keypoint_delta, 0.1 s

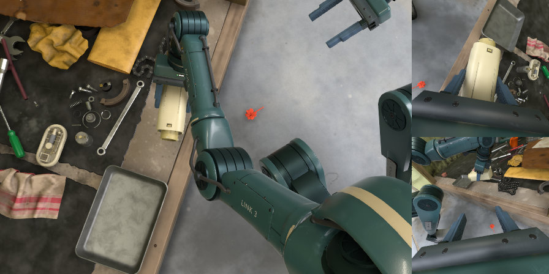R 253 729 388, -78 48 -41, -39 14 91, 66. L -80 830 247, -22 83 -51, -98 -19 10, 63. Camera 1148, 0 98 20, 100 0 0

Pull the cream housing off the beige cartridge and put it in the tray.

R485496492503503499502501499 L491482498536505480517499511
